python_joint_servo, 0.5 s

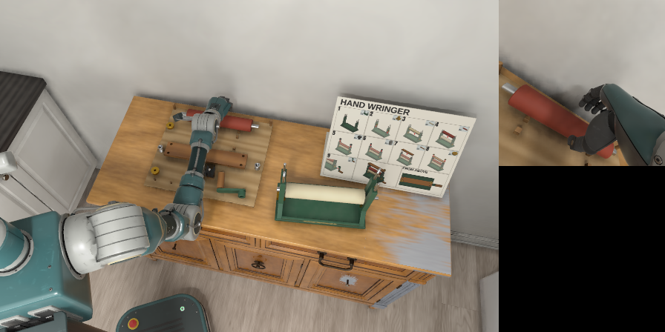R joints 18 15 22 73 2 -42 6, 610 -463 83, 24 -13 -96, 84 -47 27, 57, tips 15 11 124, 21 83 126, 4 82 126, -13 83 122, -28 85 109. Torso joints 883. Base. Camera -254 -348 1256, 47 -12 -88, -29 -96 -2
arm.servo_j([0.310, 0.261, 0.385, 1.273, 0.026, -0.738, 0.106])
arm.gripper.move(0.057)
arm.move_thumb(0.015, 0.011, 0.124)
arm.move_index(0.021, 0.083, 0.126)
arm.move_middle(0.004, 0.082, 0.126)
arm.move_ring(-0.013, 0.083, 0.122)
arm.move_little(-0.028, 0.085, 0.109)
torso.move(0.883)
base.move(0.000, 0.000, 0.000)

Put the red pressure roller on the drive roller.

arm.servo_j([0.358, 0.270, 0.375, 1.071, 0.019, -0.579, 0.103])
arm.gripper.move(0.056)
arm.move_thumb(0.015, 0.012, 0.124)
arm.move_ring(-0.012, 0.083, 0.122)
